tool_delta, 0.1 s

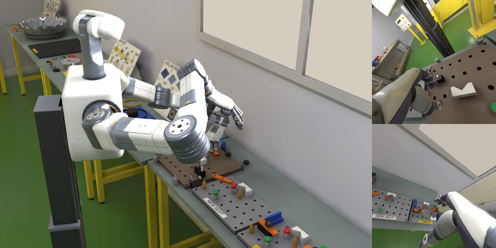R 114 672 1345, 0 100 0, 99 0 16, 96, tips 15 -12 123, 21 106 124, 4 106 125, -13 107 122, -28 104 102. L 103 1045 1805, -2 100 -3, 66 4 75, 37, tips 15 -21 124, 24 -72 125, 6 -73 125, -10 -40 66, -21 -39 60. Base. Camera 1126, 0 44 90, 100 1 0

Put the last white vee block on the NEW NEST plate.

R500500500 L547511508500502526500t500500500i500500500m499500500r500500500l500500500 B500500500
